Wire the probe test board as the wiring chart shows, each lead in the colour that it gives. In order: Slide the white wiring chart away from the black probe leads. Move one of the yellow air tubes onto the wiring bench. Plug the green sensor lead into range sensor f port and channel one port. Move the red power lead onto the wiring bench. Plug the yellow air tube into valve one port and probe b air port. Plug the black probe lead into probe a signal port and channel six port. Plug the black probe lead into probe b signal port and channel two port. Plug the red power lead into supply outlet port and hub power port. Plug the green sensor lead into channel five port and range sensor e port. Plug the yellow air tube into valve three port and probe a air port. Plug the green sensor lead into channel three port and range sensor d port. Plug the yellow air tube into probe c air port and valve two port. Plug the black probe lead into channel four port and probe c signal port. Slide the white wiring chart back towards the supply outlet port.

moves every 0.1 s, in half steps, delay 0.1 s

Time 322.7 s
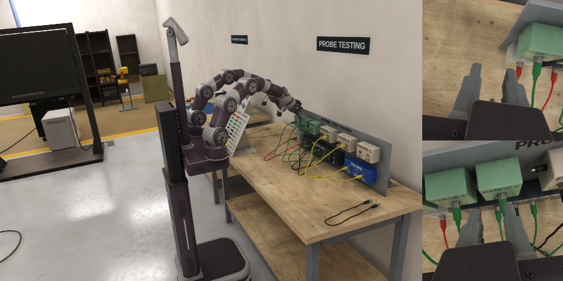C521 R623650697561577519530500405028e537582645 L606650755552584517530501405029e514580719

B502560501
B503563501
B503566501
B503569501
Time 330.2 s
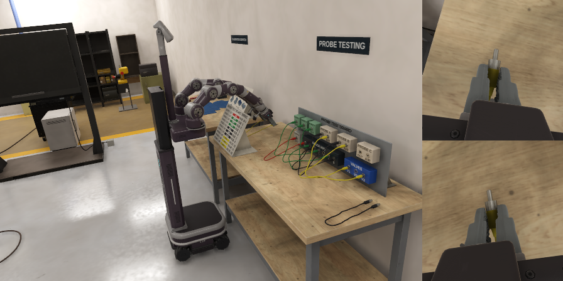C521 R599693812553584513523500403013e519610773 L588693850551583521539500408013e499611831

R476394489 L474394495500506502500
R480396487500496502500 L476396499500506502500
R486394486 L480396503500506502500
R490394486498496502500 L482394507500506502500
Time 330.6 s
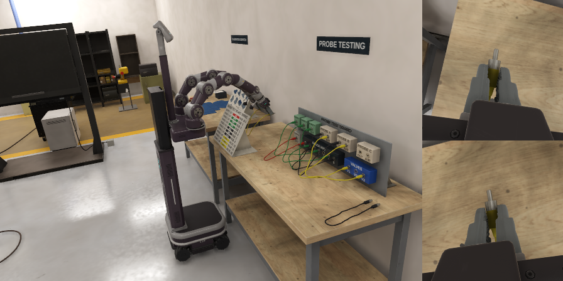C521 R594670809553584515527501404013e512591769 L583669850552583519535500406013e491593831

R490394484 L482394509
R489396482500498500500 L482396509500504502500
R492402484500498500500 L482404509500504500500
R494422488500498500500 L486424506500504500500
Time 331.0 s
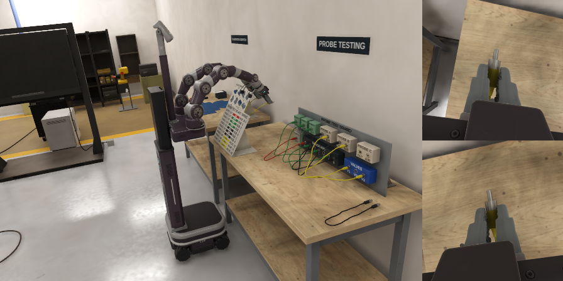C521 R593647806553584516529500404013e506579764 L579647851552584517531500405013e484581832

R496446492500498502500 L490446504
R498472496 L496472502
hold
hold
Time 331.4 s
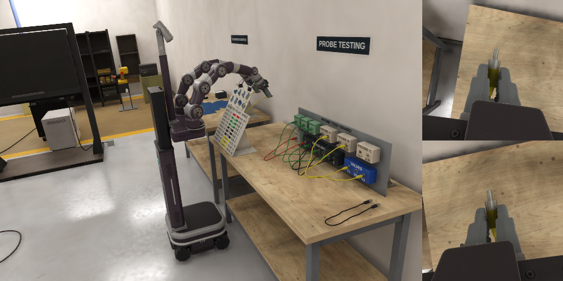C521 R592638804551584516529500404013e504575761 L578638852552584517530500405013e480576832

hold
hold
hold
B500497500
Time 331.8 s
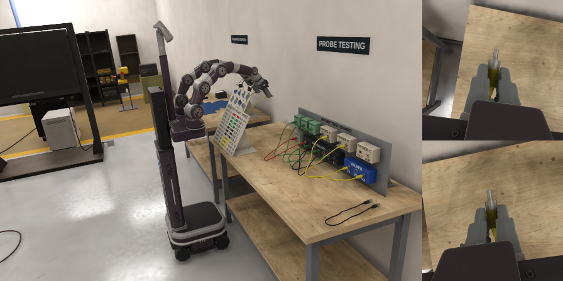C521 R592638804551584516529500404013e504575761 L578638852552584517530500405013e480576832

B500491500
B500485500
B500481500
R500498492 B500476500
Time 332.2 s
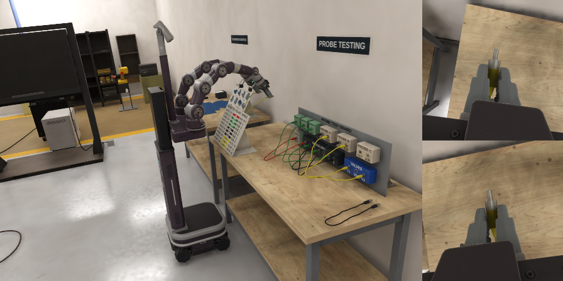C521 R593638800552584516529500404013e505575758 L579638848552584516530500405013e481576829

B500471500
B500467499
B500462499
B500458500
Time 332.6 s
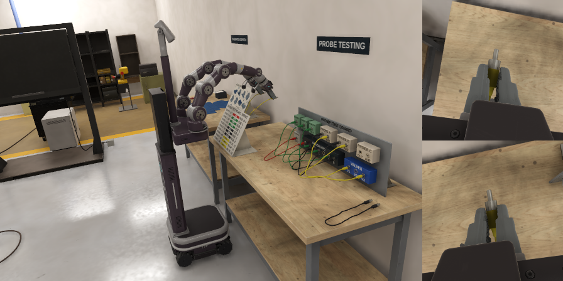C521 R598638787552584516529500404013e508575746 L583638835552584516530500405013e485576817

B500454500
B500451499
B500446499
B500443500
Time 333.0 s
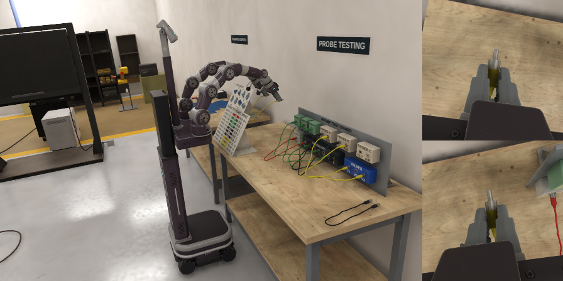C521 R604638767552584516529500404013e514575727 L590638815552584516530500405013e491576798

B500440500
B500438499
B500435499
B500432500
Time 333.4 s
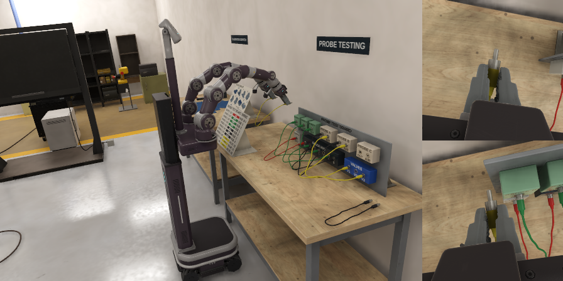C521 R612638741552584516529500404013e522575701 L598638789552584516530500404013e499576772

B500431500
B500429499
B500428499
B500427499
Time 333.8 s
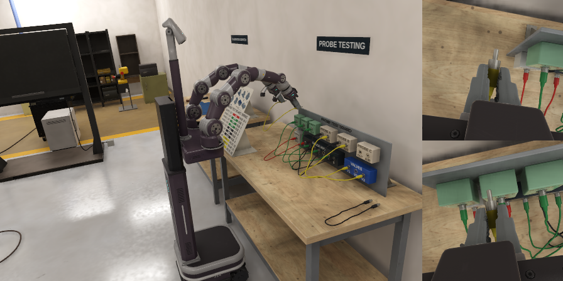C521 R622638711552584516529500404013e532575672 L608638759552584516529500404013e509576743

B499427499
B499427500
B500427500
B500428499
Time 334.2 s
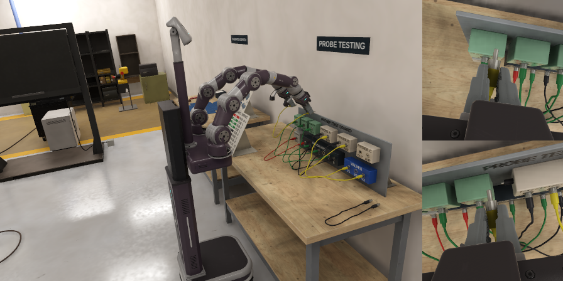C521 R631638679552584516529500404013e541575640 L617638727552584516529500404013e518576712

B500429499
B500430499
B500432499
B500433500
